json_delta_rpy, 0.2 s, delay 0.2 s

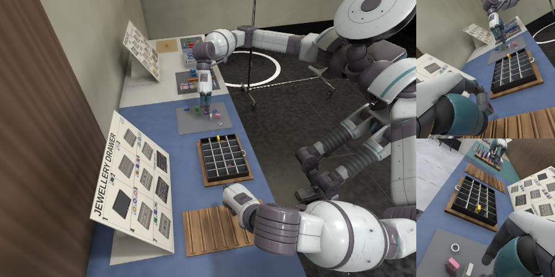R 731 -210 71, 2 1 -100, 39 92 1, 7, tips 21 39 153, 23 78 155, 9 54 93. L 815 373 92, 5 -20 -98, -25 95 -20, 0, tips 45 -96 117, 40 -136 150, 7 -50 80. Base. Camera 966 719 742, -17 -71 -68, -96 28 -5

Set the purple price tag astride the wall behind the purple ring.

{"right": {"position": {"x": -0.9, "y": -9.5, "z": -6.3}, "rotation": {"roll": 0.2, "pitch": -0.1, "yaw": 4.2}}}
